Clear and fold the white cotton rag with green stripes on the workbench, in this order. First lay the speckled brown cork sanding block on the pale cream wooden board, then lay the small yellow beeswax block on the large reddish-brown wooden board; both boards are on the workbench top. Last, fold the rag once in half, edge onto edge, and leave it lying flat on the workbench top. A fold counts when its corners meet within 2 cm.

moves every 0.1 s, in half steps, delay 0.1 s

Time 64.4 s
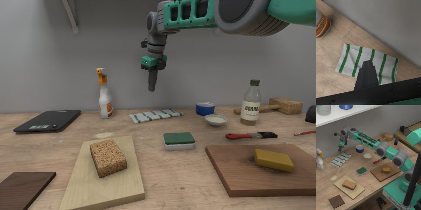C518 R491539424487596526560487579000e539481323

R515508511500520500509
R521514516502530501500
R527516519501536503512
R529516518503538503500
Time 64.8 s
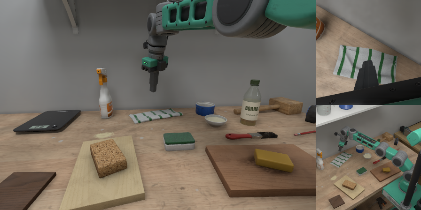C518 R493540426490596527568487572000e539482323

R530516521503540503510
R528516520505540504500
R528518520505540504506
R531516519505540504500
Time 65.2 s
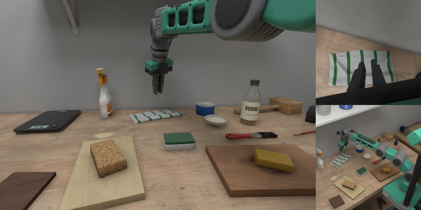C518 R498543429495595531585488552017e538484323

R531516519505540504504
R528518520506540505500
R528518520507540503504
R527516522508540506500
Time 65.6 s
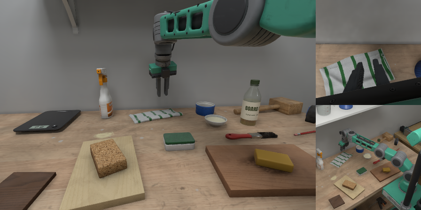C518 R504547433500594534596490528024e538486324

R527516522508540506504
R530516521508540506500
R529516518508538506504
R527516519510538507500
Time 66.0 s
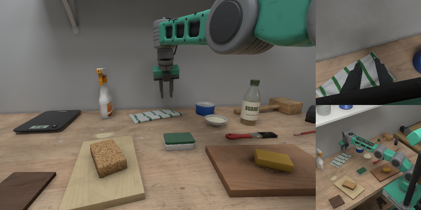C518 R510550437506592538600493501032e537489325

R527516519510536507500
R523514517508530506500
R517510515506522505500
R510504507504514502500
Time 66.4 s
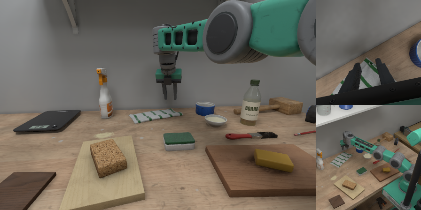C518 R514553440511590541597499477036e536493327

R504500502502506501505
R500500500
hold
hold
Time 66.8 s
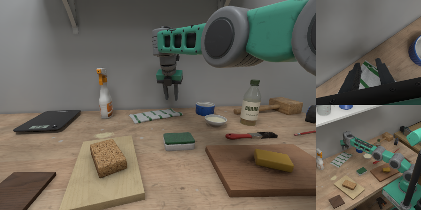C518 R516553441512590542596500471039e536495327

R500500500500500500497
hold
R500500500
hold
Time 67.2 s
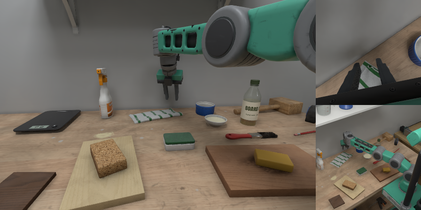C518 R516553441512590542596500471038e536494327

hold
R497518501
R495538502
R494556504500500500505
R497554505
